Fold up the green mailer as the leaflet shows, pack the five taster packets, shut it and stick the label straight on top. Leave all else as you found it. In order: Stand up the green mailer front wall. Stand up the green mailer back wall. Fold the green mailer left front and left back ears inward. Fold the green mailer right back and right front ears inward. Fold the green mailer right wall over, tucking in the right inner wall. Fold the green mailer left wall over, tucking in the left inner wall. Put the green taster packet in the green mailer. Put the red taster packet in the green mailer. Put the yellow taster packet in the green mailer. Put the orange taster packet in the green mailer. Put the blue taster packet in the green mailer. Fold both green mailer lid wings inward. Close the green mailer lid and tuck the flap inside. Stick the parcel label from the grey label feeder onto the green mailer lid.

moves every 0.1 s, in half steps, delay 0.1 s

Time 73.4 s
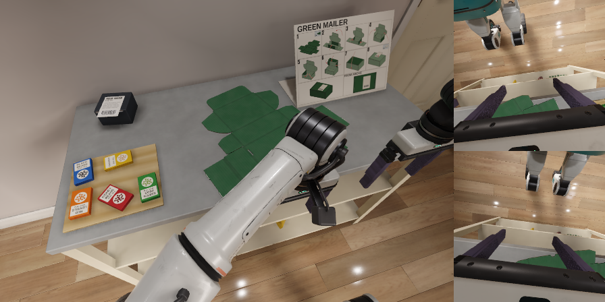C551 R602632329500600500403500474128e675576316 L527625300500600500404500474128e477571246

hold
B500500502
B501500509
B502500518
B502500527
B503500535
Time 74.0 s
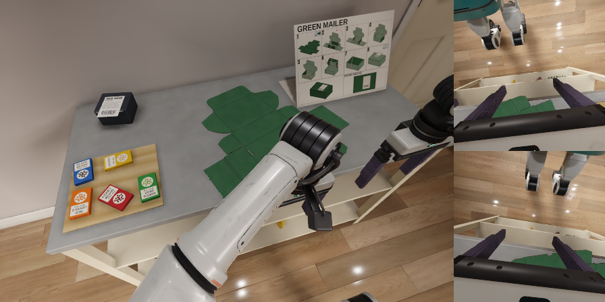C551 R596632329500600500405500469128e670576320 L523625297500600500405500469128e475571240

R499500498 L499500498 B503500543
R497500500 B504500550
L499500498 B505500557
B505501563
B505501568
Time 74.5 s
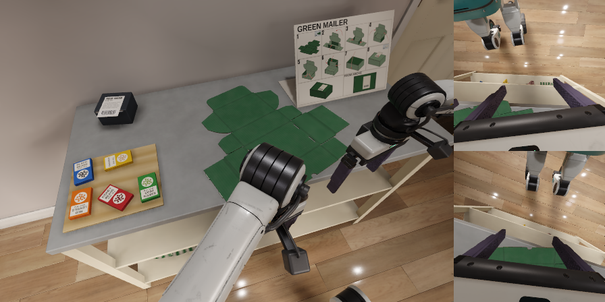C551 R573632328500600500413500450128e647576334 L508625282500600500413500450128e473571217

L499500498 B506500572
B506500576
B506500579
R499500498 B507501580
B507501580
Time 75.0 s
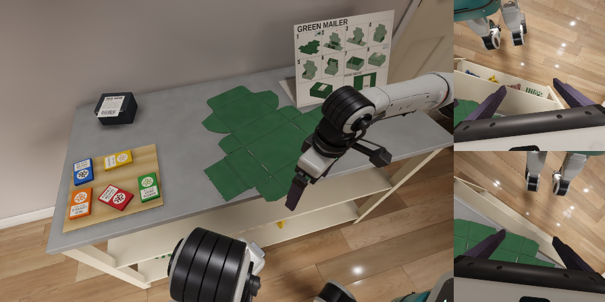C551 R541632318500600500431500427128e609576346 L492625255500600500431500427128e477571182

R498500501 L500500500 B507500580
B506500579
B506501576
B506501572
B506500568
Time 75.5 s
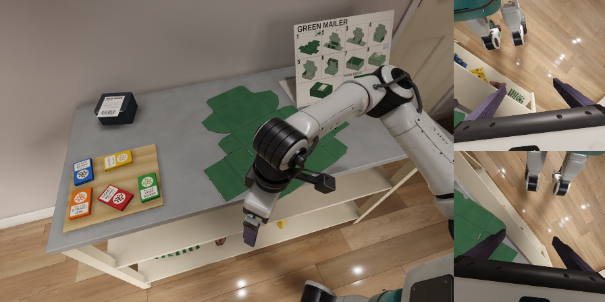C551 R512632299500600500456500410128e570576346 L484625224500600500456500410128e492571151

B505500563
B504500558
B504500551
R501500502 B504500543
L500500503 B503500535
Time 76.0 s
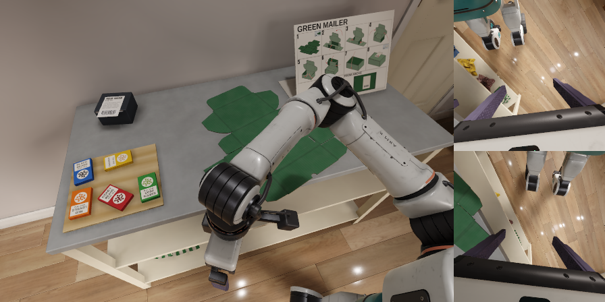C551 R497632281500600500476500403128e543576339 L485625202500600500476500403128e508571132

B502500527
B501500519
R501500502 B501500510
L500500503 B505500503
B516500500
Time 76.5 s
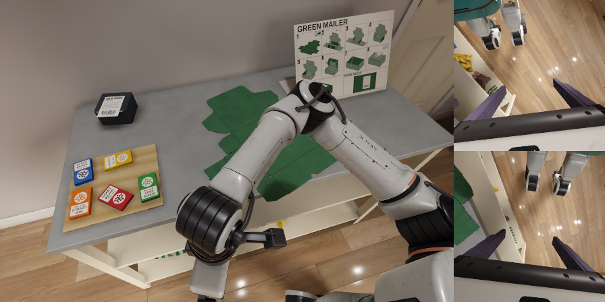C551 R492632276500600500482500402128e535576336 L486625196500600500482500402128e513571127

B532500499
B545500500
B550500500
B548500500
B539500500
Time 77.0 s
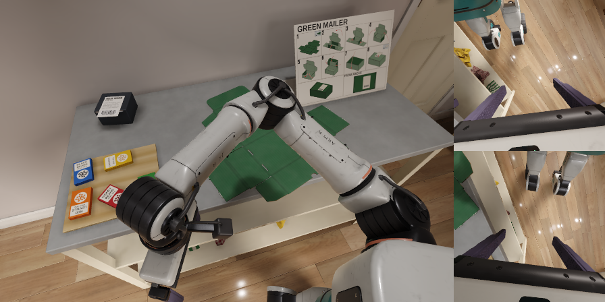C551 R470632280500600500481500402128e513576340 L463625201500600500482500402128e490571132

B525500501
B509500500
B500500494
B498500485
B501500476
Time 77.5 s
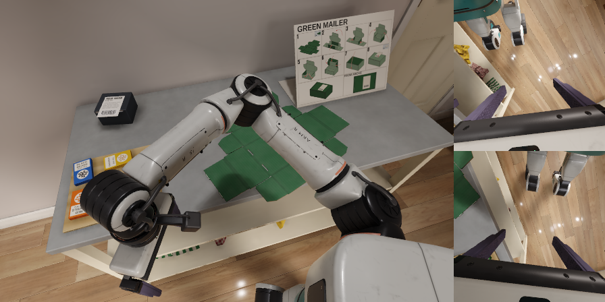C551 R465632283500600500480500402128e509576343 L456625204500600500480500402128e482571134

R500502503 B503500468
B504500460
B504500452
B505500444
L500500503 B506500438
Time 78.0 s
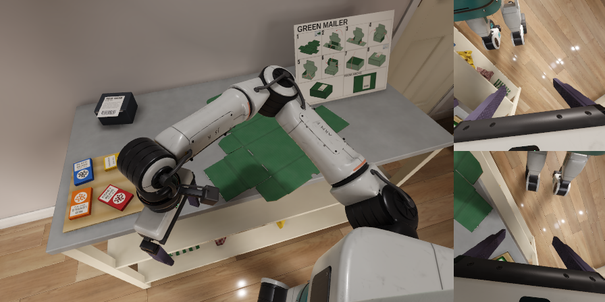C551 R473632299500600500464500407128e526576351 L451625222500600500464500407128e465571150

R501500502 B506500433
B506500429
B506499425
B507499422
B507500420
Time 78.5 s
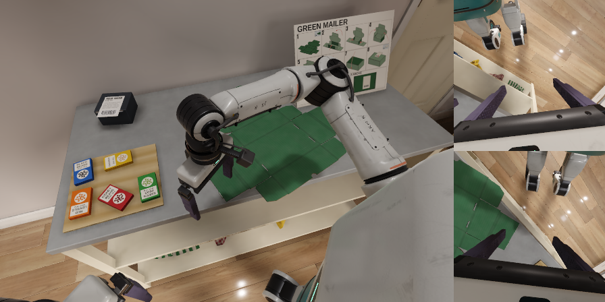C551 R491632323500600500439500420128e557576358 L449625255500600500440500420128e442571181

B507500420
B506499420
B506499421
B506500424
B506500428
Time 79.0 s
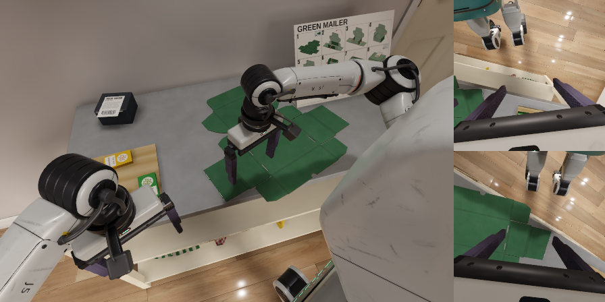C551 R519632341500600500418500442128e592576354 L458625289500600500418500442128e429571221

B506500432
B506499437
B505499443
B504500450
L499500498 B503500458
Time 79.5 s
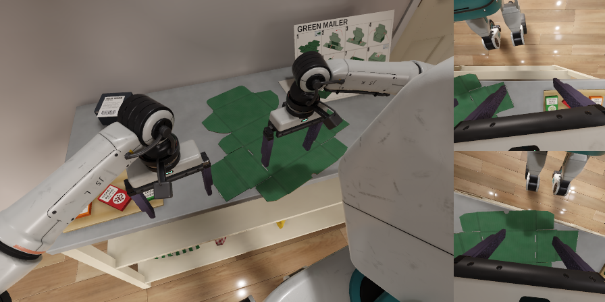C551 R542632350500600500407500463128e617576345 L471625313500600500407500463128e427571254

R497500500 B503500466
B502500474
B501500482
L499500498 B501500492
hold
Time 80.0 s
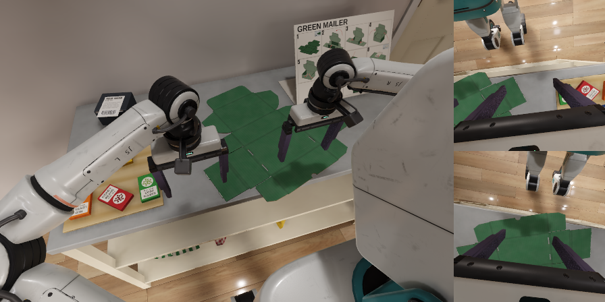C551 R552632351500600500404500471128e625576340 L478625321500600500404500471128e429571265

R497500500
hold
hold
hold
R511498536501518504460 L506502523504474499460
R521498574503538508460 L516504545508448497460
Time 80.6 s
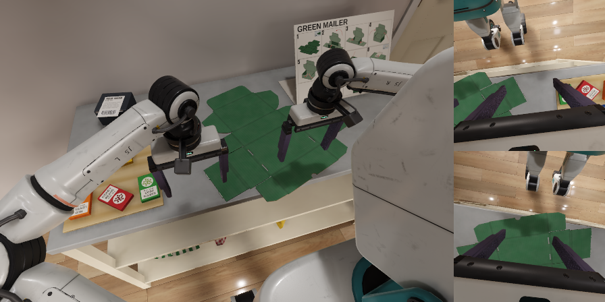C551 R551632352500600500404500473128e626576341 L477625321500600500405500468128e429570266

R527500589503546510460 L520506555509440496460
R526498587505544511500 L514506554510440497500
R526496587505544511460 L516506553512440496460e520484518
R526498587504544509460 L516506553512440496460e523482518
R526498587504544509460 L514504554512440496460e524484522
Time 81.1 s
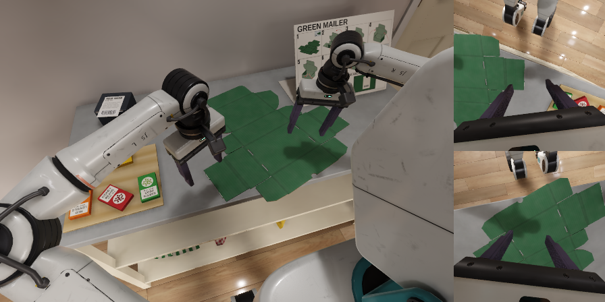C551 R558631376491599505402490515088e631579340 L482627336500600510438508422088e435567272

R524496588505544511460 L514504554512440496460e525486524
R527496589504544509460 L515504551511440495460e529486526
R527498589506544508460 L515506551509440496460e532486527
R526498587506544508460 L513504552510440497479e535486529
R526498587505544511460 L513504552512440496500e538488529
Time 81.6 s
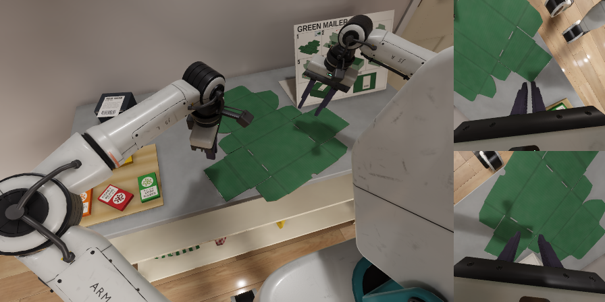C551 R566631400486598513418481553031e628581342 L486628350495598518491517402000e444563280

R526498587505544511480 L513506552512440496500
R524504584506542508500 L513510552512440496500
R516528570505532506500 L510524552510442497500
R507550551504522505500 L506544550510448497500
R501564532 L501568539506468498500
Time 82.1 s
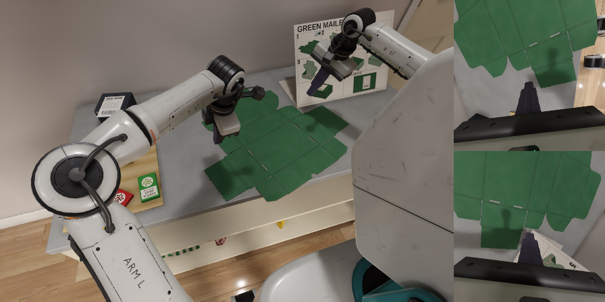C551 R572634421484596521444474578000e620585345 L489632365486597522545526414000e455563290

R496564515 L495576524503486498500
R495540506502500499500 L494552512
R497514502 L498518504
L500502500
hold
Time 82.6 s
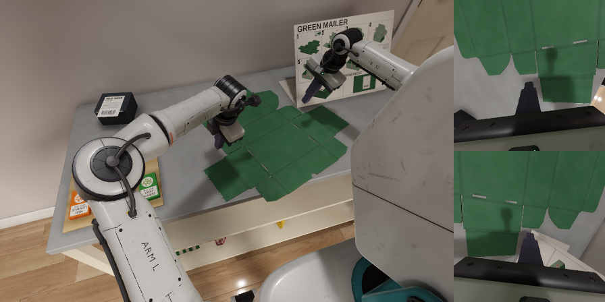C551 R571645425485596523446473580000e620589346 L488645370485596523554527421000e456568294

hold
hold
R503520498 L502520499
R506540495500502500500 L504540499500502500500e503508508
R506548498 L503548500
R502540499 L502540499
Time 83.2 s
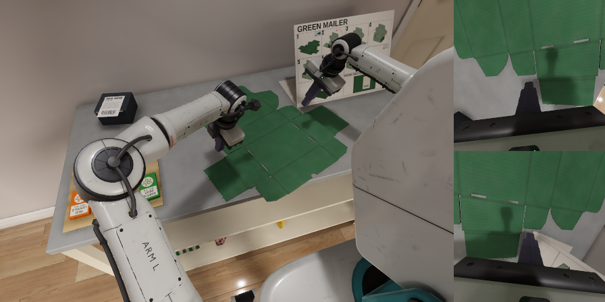C551 R572651424485596523447473580000e623592346 L489651370485596523553527420000e456570295

R500532500 L500532500
R500522500 L500522500
R500512500 L500512500
hold
hold
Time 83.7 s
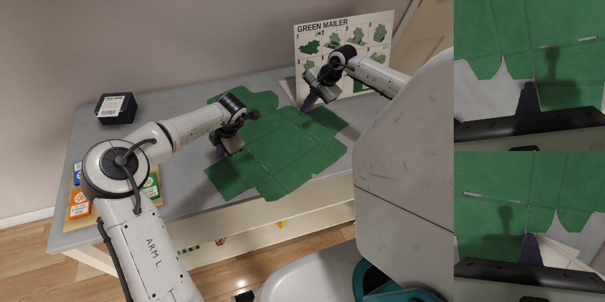C551 R572656424485596523447472580000e623594346 L489657370485596523553528420000e455572296

R495506472500506500500 L485506496498506501500
R489506447500514500500e542480487 L470506492498512501500
R484506433497516500500e538478485 L457504489500514500500
R481504432496516501500e532486487 L456504490500516500500
R482504431496516501500e527492490 L459504490498516501500
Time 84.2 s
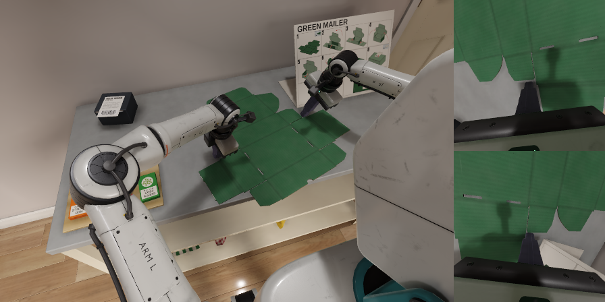C551 R570656414487596526455471585000e632590343 L484657368488596525546528416000e449572292

R484504433497518500500e520488490 L459504490498516501500
R488502435497518500500 L459502490498516501500
R494502433497516500500 L460502489500516500500
R503502436497514500500 L475502486500516500500
R511502440497512500500 L489502481501518502500
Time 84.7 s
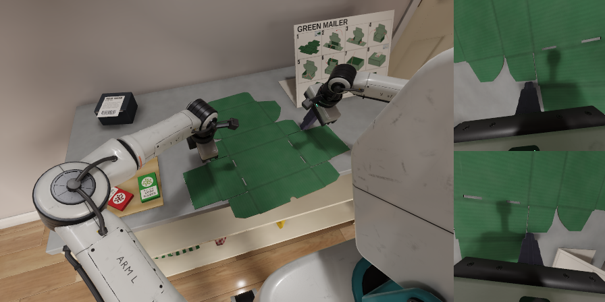C551 R567656397491596527470472591000e638587340 L474657365491596526533527410000e441574285

R512502459498508501500 L497502482
R508502477 L501502484498504501500
hold
hold
hold
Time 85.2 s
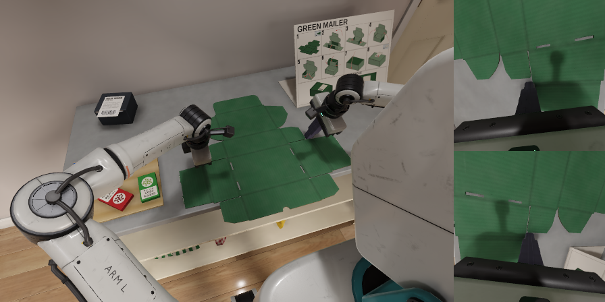C551 R569656389492596527474472592000e642587338 L473657362492596527526528407000e438574283

R505470511497504502540 L501470504504510495540
R515440521493510510540 L497444507509522491540
R539438524486520522540 L499446498515534487540e456506446
R564458518479528532540 L504468485522546482540e441524429
R577466514476532539540 L505478479525552480531
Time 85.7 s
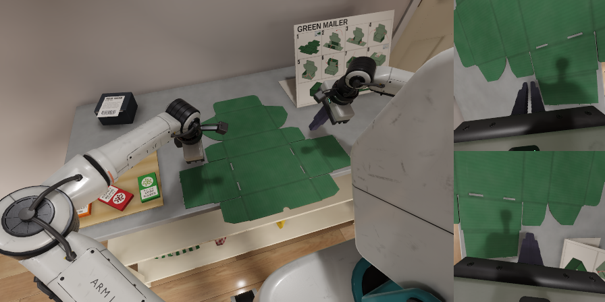C551 R576646393483597520488478597003e649587334 L473648362506593535509534407030e429576272

R577466514476534539536 L506482474523554481500
R577468514476536539500 L505482472523554481500
R575468515476536539500 L506482471522554479500
R576464517476534539500 L505480469522554479500
R573466516475534538500 L504480468525554480500
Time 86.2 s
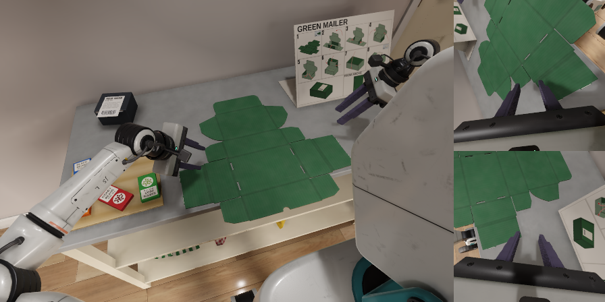C551 R597637396452587510525503597050e663594324 L475642354544579542473556422050e418591254

R555476515474532539500 L503480466525554480500
R534484513471530538500 L503480466523554481500
R518492512470530537500 L504480465523554481500
R504496509468530538500 L504480460524554478500e501520512
R499498508468528538500 L505482452524554478500e502516513
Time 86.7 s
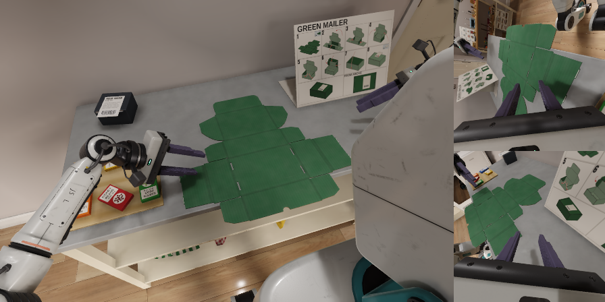C551 R608631400426567507544541580050e666599321 L475636345576559528455578456050e416600252

R499500508467528536500 L509486441522550476500
R500500510467528536500 L523500419517532473500
R498500511470526537500e506514488 L531514403508512474500
R497498507477518526500 L527514424502500482500
R501498504486512515500 L517510456499498488500
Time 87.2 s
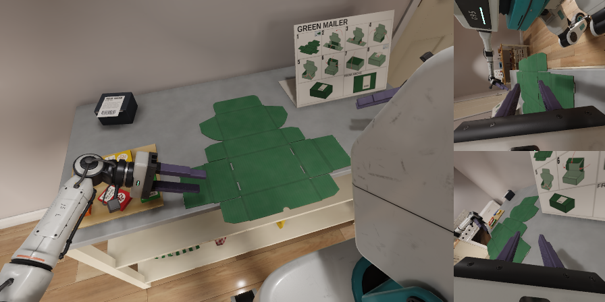C551 R607631402409541512540576551050e668603319 L480636324592537511465592482050e415606240

R501502504491508511500 L513510471497496492500
R500500503493506510500 L512510472498496494500
R498500501491506509500 L512510472498496494500e503514466
R498500501491508509500 L512510472498496494500
R500500503493508510500 L512510472497496492500
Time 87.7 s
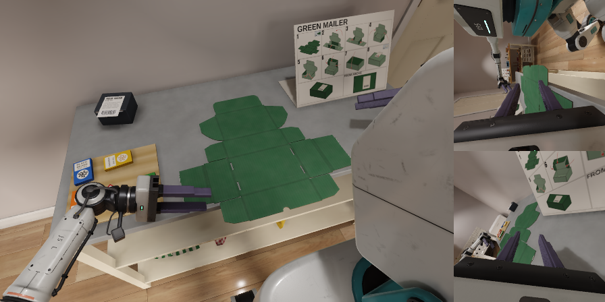C551 R607631403407532515536584540050e669605318 L484639316594530515473594479050e415608231

R501500504493508510500 L512510476497494492500
R501502504490508510500 L511518485494492492500
R500500503490506510500 L507520490491492491500
R500500503493506510500 L506520491491492491500
R501500504493508510500 L507522493493490490500
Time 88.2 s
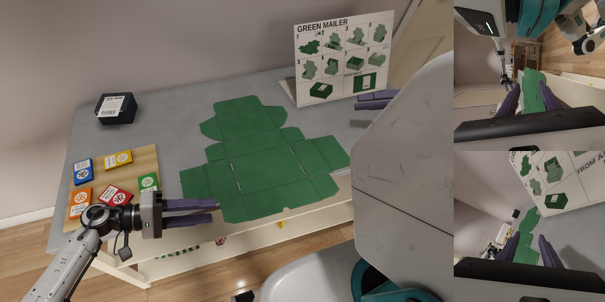C551 R607631404405524519529591530050e670607316 L487643311595524519482595473050e415611224

R501500504490508510500 L509522491493490490500e507520475
R500500503490508510500 L510524490491488491500e511532470
R500500503491508509500 L509528489490486490500e511528467
R501502502496504505500 L509538489485482486500e513530463
L511546492482478481500e515532459
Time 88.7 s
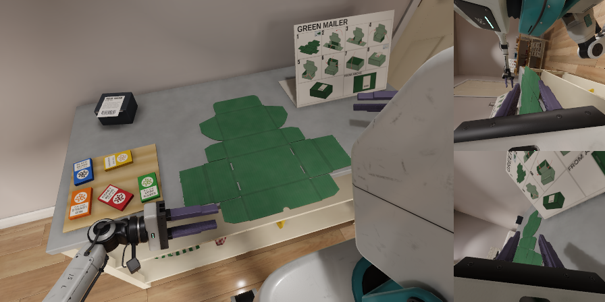C551 R607631405405518525523595521050e671607314 L489648309595518527492593465050e418617218

L510548493479476481500e518534460
L508540494484480484500e517530466
L505522496493490493500e512522479
Le507514493
L502502499497500500500
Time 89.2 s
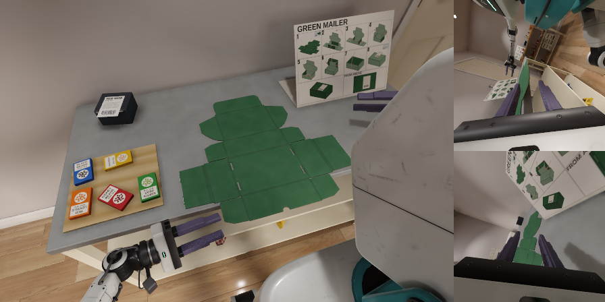C551 R607631405405517524523595521050e671607315 L491657307591510540510588454050e421624210

hold
R500500500 L500500500500500500500
L500500500
L512500506497500500500e504516502
L545500522493500497500e514554509
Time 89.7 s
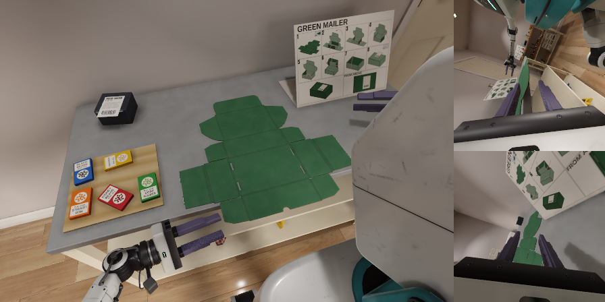C551 R607631405405517524523595521050e671607315 L492657308591511540511587452050e422626211

L572500535492500496500e521576522
L582500539489498495500e517566537
L582500539488498497500
L582500539489498495500
L568490532490498497500
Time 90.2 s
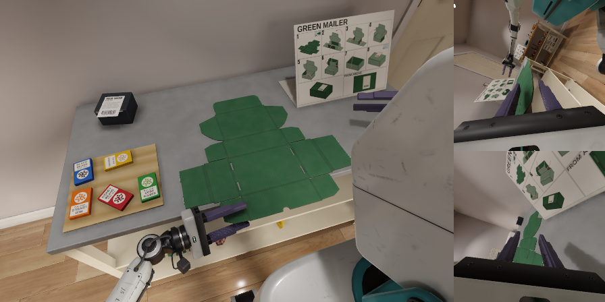C551 R607631405405518525523595521050e671607314 L514657318591510539515582445050e426643221

L534466517494498499500
L508456504
L500474500
hold
hold
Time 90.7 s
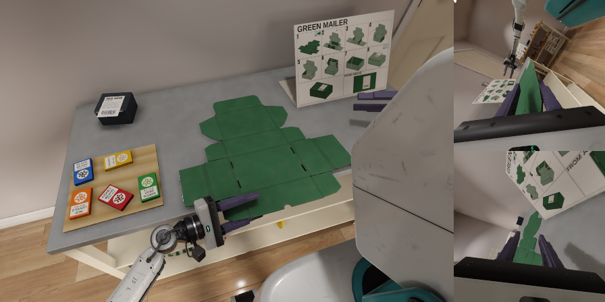C551 R607631405405517525523595521050e671607314 L519651320591511540515581443050e425642226

L500500500500500500497
hold
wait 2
L500500500500500500497
hold
L500500500499500498497
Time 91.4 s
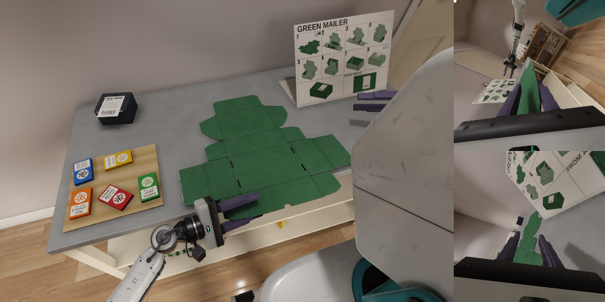C551 R607631405405517524523595521050e671607314 L519651320591511540515581443044e425642226

hold
L500500500500500500497
hold
L500500500500500500497
hold
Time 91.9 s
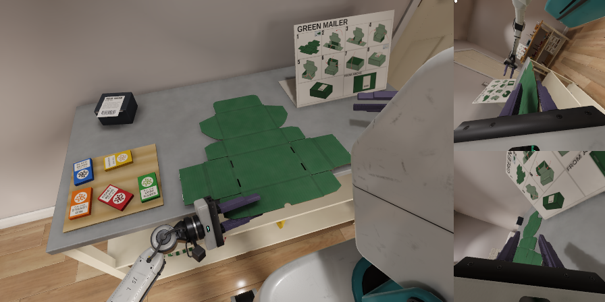C551 R607631405405517524523595521050e671607314 L519651320591511540516580442035e425642226

L500500500500500500497
hold
L500500500500500500497
hold
L500500500500500500497
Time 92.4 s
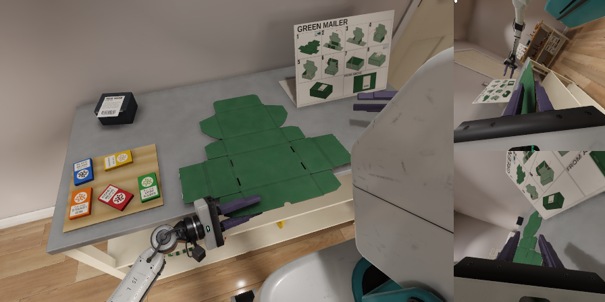C551 R607631405405517525523595521050e671607314 L519651320591511540516580442029e425642226

hold
L500500500500500500497
hold
L500498500500500500497
hold
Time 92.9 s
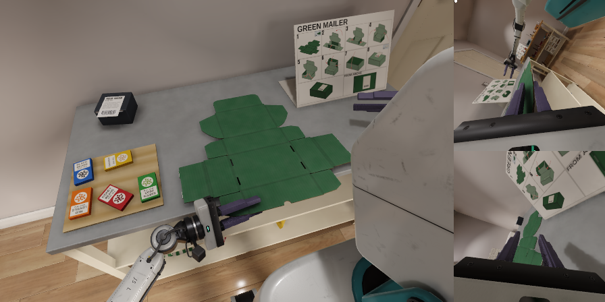C551 R607631405405517525523595521050e671607314 L519651320591511540516580442020e425642226

L500500500500500500497
hold
L500500500500500500497
hold
L500500500500500500497
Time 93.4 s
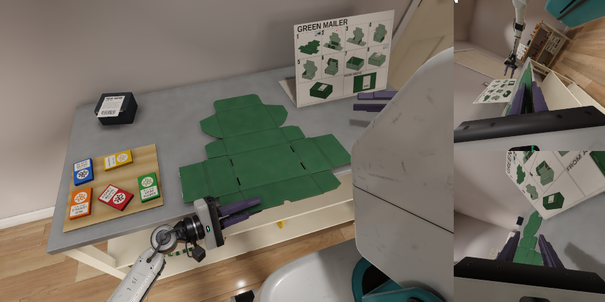C551 R607631405405517525523595521050e671607314 L519650320591510540516581443016e425643225

hold
L499502498498502501497
hold
L502500499498500501497
L502476499498500501497
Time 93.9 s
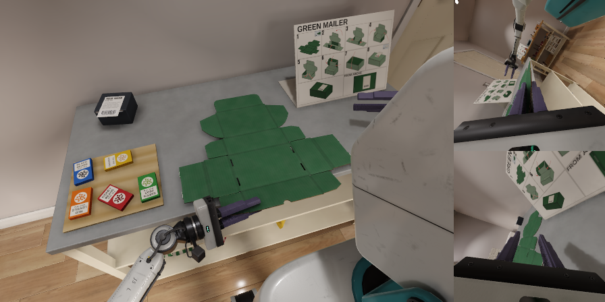C551 R607631405405517525523595521050e671607314 L519650320591510540516581444013e426643225

L499446498498502501497
L497428500501504502497
R499500498498500501500 L497424500506506501497
R486498491488496504500 L496424501513510498500
R470498479476490505500 L494424499519514496497e498502528
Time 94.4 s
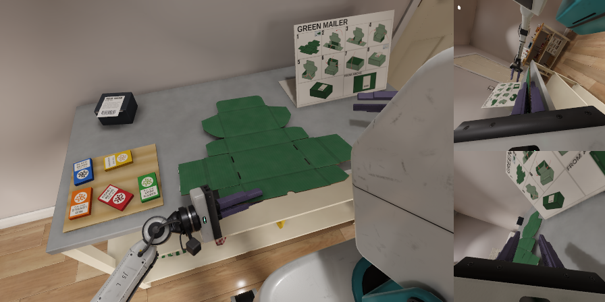C551 R606631404404517523521596518050e671607315 L518632320593508537514584448008e422638229

R460496475470486507500 L493426500522516496500
R461496474469484508500 L491430501525516497500
R461496474470484509500 L491432501525516497500
R461496474470486509500 L491434501524516495497
R460496472469486508500 L496456501516510496500
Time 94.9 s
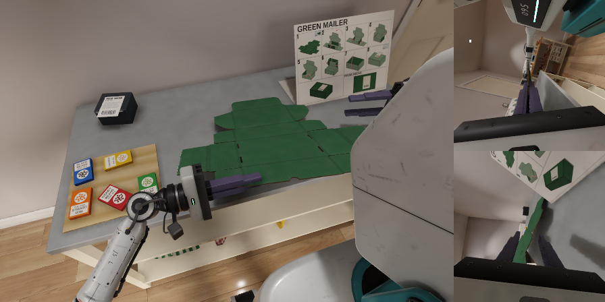C551 R595630397401514505513599492050e667608320 L516613320598499522509594466003e424641241

R461496474469486508500 L499484498
R461494474470486509500 L500496500502500499506
R465494476471486508500
R476496483481490504500
L500500500502500499500
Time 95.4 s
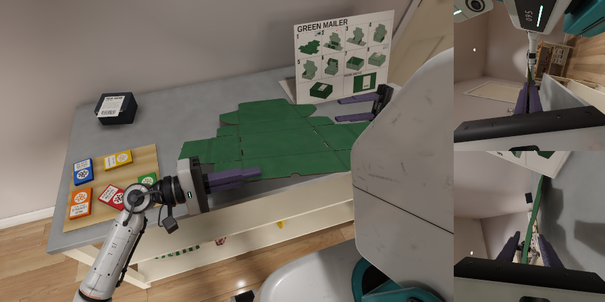C551 R586628391401506490509594467050e663609325 L516611320598498520509594468003e424641242

R497500500498498501500
R500500500 L500500500
R500500500
hold
R497500500
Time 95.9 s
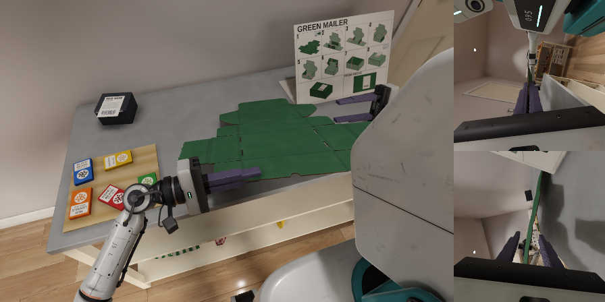C551 R586628391401506489509594467050e662609325 L516611320598497520509594468003e424642242

R475508493497500500500e500494500
R448516486496500501500
R429514484496500501500
R423512486
R422506487
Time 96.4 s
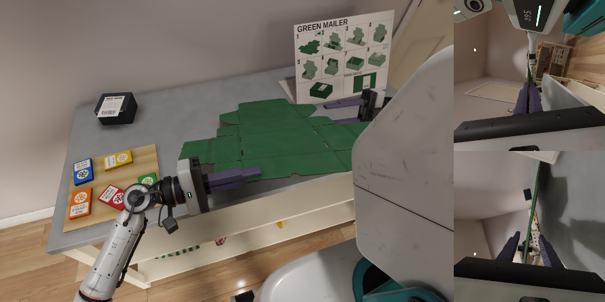C551 R571631387401505489509593464050e661610326 L516611320598497520509594468003e424641242

R422504487500500500500
R423502489
R426502489e478500521
R451502493e487496512
R480500497500500500500
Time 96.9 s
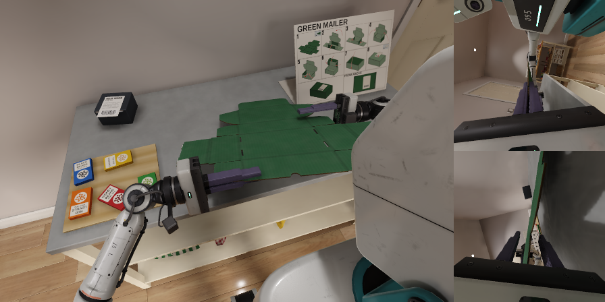C551 R552632385401505488509593464050e657610330 L515611320598497520509594468003e424642242

hold
hold
R500500500
hold
R500500500500500500495 L500500500502500499505
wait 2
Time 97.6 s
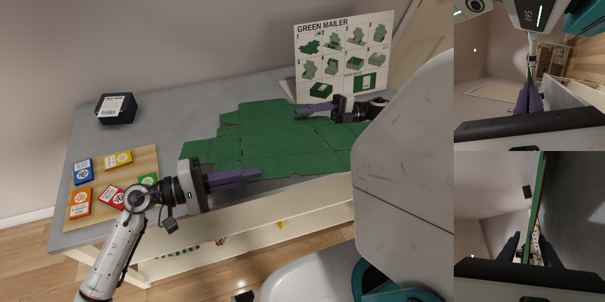C551 R552632384401505488509593464050e657610330 L515611320598497520509595469003e424642242

hold
R500500500500500500495
hold
R500500500500500500495
hold
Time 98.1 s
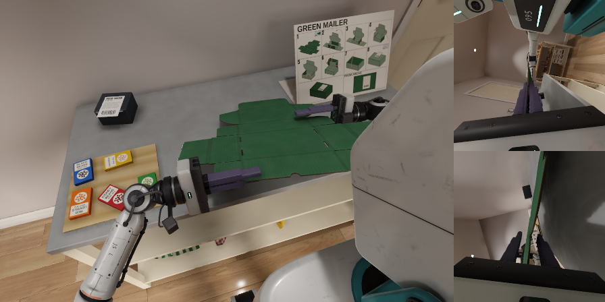C551 R552632385401505488509593464035e657610330 L515611320598497520509595469003e424642242

R500500500500500500495
hold
R500500500500500500495
hold
R500500500500500500495
